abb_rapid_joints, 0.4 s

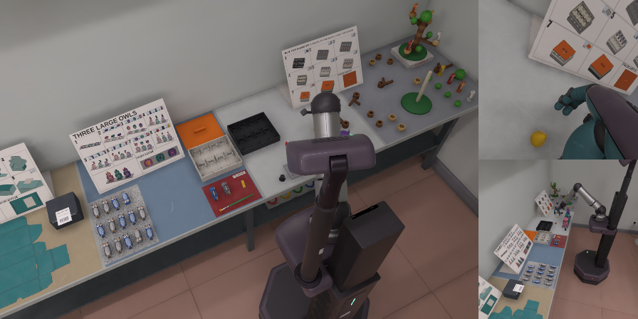R joints 24 59 -13 81 78 12 -75, 612 -320 53, 0 0 -100, 90 -44 0, 75, tips 15 2 124, 24 91 125, 7 92 125, -10 40 66, -22 39 60. Torso joints 680. Base. Camera -401 495 1526, 54 -21 -81, -43 -90 -5
MoveAbsJ [23.9,59.1,-13.4,81.3,78.1,12.4,-74.5], vmax, fine, tool0;
g_MoveTo 74.7;
Set_thumb [14.6,1.8,124.3];
Set_index [23.7,91.3,125.2];
Set_middle [6.5,91.8,124.9];
Set_ring [-10.1,40.4,66.0];
Set_little [-21.6,38.9,59.7];
Set_torso [680.2];
Set_base [0.0,0.0,0.0];

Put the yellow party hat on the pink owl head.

MoveAbsJ [24.5,59.2,-12.4,81.3,78.3,11.8,-75.3], vmax, fine, tool0;
g_MoveTo 75.1;
Set_index [23.7,91.5,125.2];
Set_ring [-10.1,40.5,66.0];
Set_little [-21.4,38.9,59.7];
Set_base [0.1,-0.1,0.0];
